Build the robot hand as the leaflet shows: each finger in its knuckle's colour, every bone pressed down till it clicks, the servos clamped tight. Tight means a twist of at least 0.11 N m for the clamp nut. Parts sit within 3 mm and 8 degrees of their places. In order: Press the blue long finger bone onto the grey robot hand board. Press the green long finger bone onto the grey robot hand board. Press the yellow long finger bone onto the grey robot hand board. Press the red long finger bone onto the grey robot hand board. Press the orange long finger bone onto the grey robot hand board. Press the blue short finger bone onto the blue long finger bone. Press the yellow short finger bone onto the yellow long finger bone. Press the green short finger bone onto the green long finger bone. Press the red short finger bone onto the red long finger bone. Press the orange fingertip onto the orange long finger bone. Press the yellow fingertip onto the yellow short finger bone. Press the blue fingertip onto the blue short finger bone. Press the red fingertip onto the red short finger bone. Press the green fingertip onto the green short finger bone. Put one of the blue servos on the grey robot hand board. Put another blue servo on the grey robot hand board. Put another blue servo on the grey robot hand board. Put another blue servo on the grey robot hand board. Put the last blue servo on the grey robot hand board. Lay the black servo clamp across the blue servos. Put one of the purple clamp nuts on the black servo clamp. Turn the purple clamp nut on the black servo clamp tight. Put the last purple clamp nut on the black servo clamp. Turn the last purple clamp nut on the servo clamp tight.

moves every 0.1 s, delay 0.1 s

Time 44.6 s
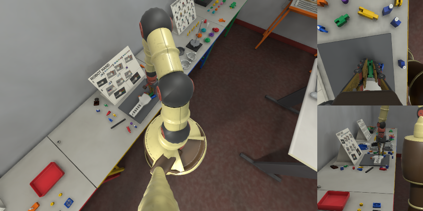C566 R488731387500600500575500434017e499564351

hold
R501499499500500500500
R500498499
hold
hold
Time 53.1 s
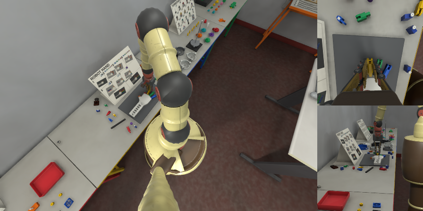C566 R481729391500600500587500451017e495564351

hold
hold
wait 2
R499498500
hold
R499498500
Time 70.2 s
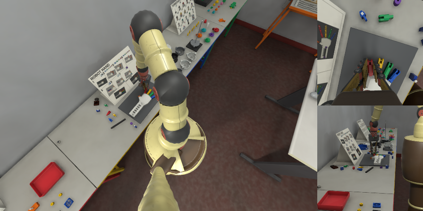C566 R473729395500600500596500472017e491566351

hold
R500500498
R500500499
R500501499
hold
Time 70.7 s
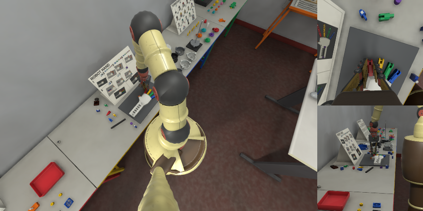C566 R473730395500600500596500472017e490567352

R501500499
R501500499
R500501499
R500501499
R500501499
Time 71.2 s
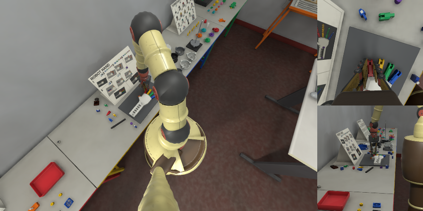C566 R473731395500600500596500472017e490568352

R501502498
hold
R500498499
hold
hold
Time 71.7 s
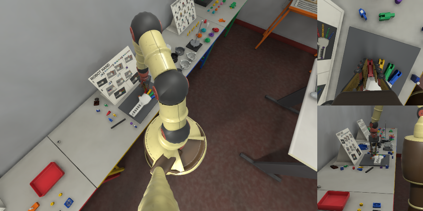C566 R473731395500600501596500472017e490568353

hold
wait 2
R501499499500500500515
R501499499500500500504
hold
hold
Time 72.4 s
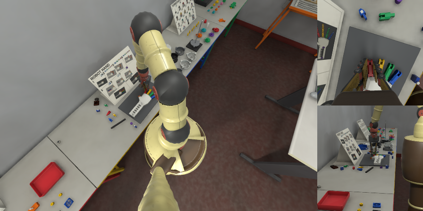C566 R473731395500600500596500472017e490568352

hold
R500498499
hold
hold
hold
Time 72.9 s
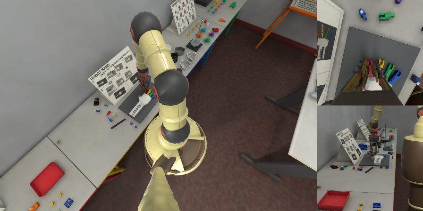C566 R473731395500600500596500472021e490568352

R501489498
R502479500
R503470511500496500500
R505471521500491500500
R505478535500486500500
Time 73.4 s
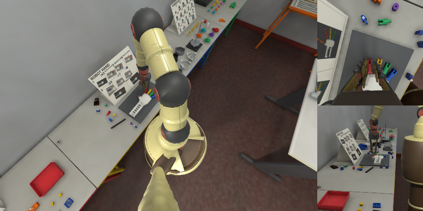C566 R474723398500600501597500475021e492563350

R506487541500483500507
R506492545500482500500
R507492543500482500500
R508492543500482499500
R508492543501481499500
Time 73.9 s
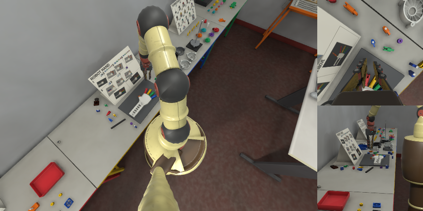C566 R477718418500600500600500504023e496565355

R504493542501481500500
R500494540501481500500
R494497536501481500500
R490499534501481500500
R487501532501481500500
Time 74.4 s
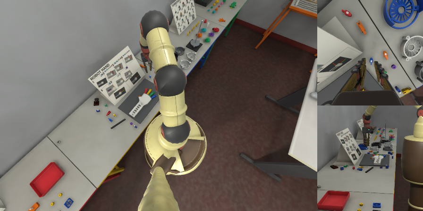C566 R477716439500600500593500537028e497573364

R487501532501481500500
R487501532501481500500
R486501533501482500500
R481504533501483500500
R475507532501485500500
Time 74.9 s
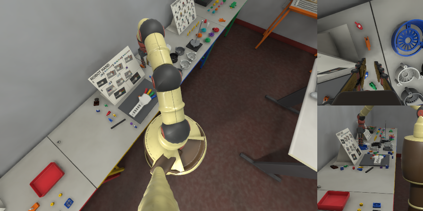C566 R470717456500600500576500565028e494585372

R470511528501488500500
R470513524501492501500
R480515514501496501500
R492514505
R500507499
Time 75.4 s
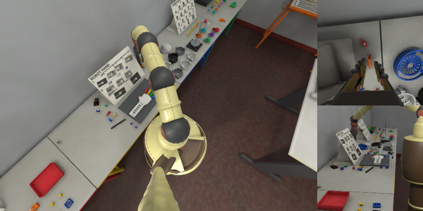C566 R458725467500600499565500576028e488604379

R501501498
hold
hold
hold
hold
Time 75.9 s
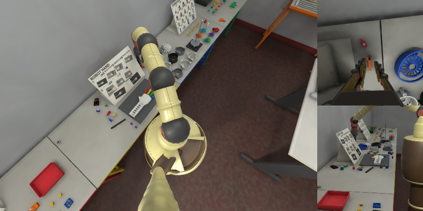C566 R458726468500600500565500576028e487606380

hold
hold
hold
R501497498
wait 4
R499500499500499500500
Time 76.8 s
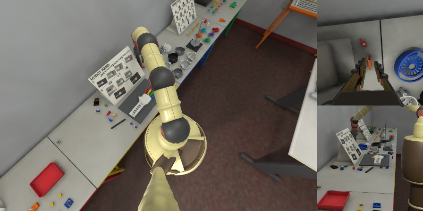C566 R458726468500600500565500576028e487605379

R498502499
R497504498500499500500
R497504498
R498504497
R499504498
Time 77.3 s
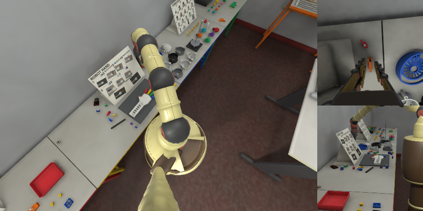C566 R457728468500600500564500577028e487607380

R500504498
R500504499
R500503499
R500503499
R501503499
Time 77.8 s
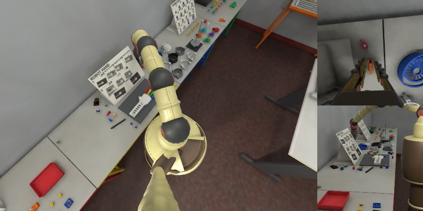C566 R457731468500600500564500577028e486610380

R501504499
R500503499
R500503498
R500501498
hold
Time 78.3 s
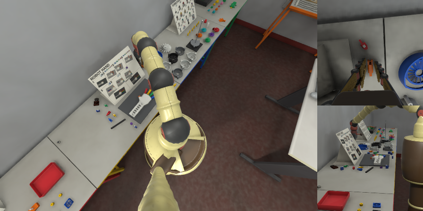C566 R457734468500600500564500577028e486612381

hold
R500498498500500500473
hold
hold
hold
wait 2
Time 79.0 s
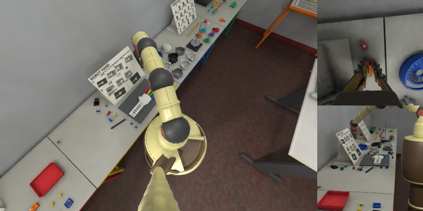C566 R457734468500600500564500577017e486612381

hold
hold
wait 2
R500487499
R501478497
R510471490501501500500
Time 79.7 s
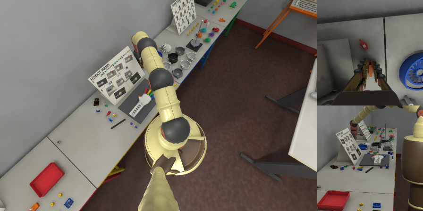C566 R457734467500600500564500577017e486611380

R521474479500503500500
R530479472500504500500
R533485468499505500500
R533490467499505499500
R532490467499506499500
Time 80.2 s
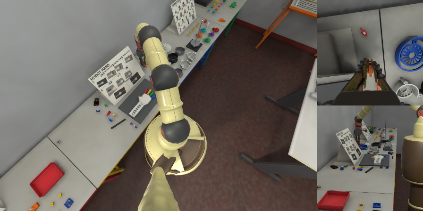C566 R467723458499600501568500574017e492592375

R529490466499506499500
R526491463499506500500
R514492460499507500500
R500494456499508500500
R488497455500508499500
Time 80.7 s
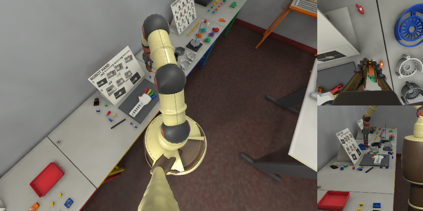C566 R480719441499600501575500566017e498577367

R482499456500508499500
R481499458499509500500
R482498458499509501500
R482498458499508501500
R482498456500508500500
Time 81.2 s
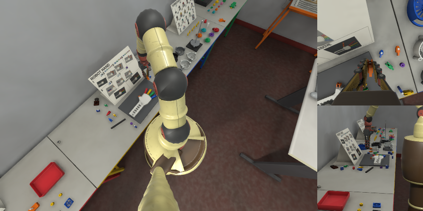C566 R472719420500600501584499554017e494568357

R481498456499508500500
R481498455499508500500
R480501458499508500500
R479505460500507500500
R478511463499506501500
